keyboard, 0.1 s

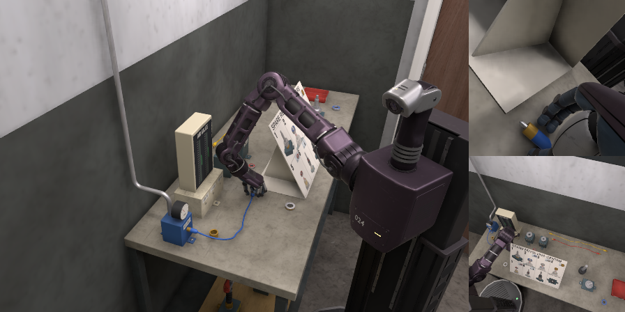R 72 866 1096, -2 100 7, 100 3 -10, 26, tips 12 20 105, 20 58 105, 5 58 104, -8 34 55, -18 33 50. Base. Camera 878, 0 54 84, 100 -1 0

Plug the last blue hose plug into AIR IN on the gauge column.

> x5 thumb 0 6 0 index 0 -5 -1 middle 0 -4 -1
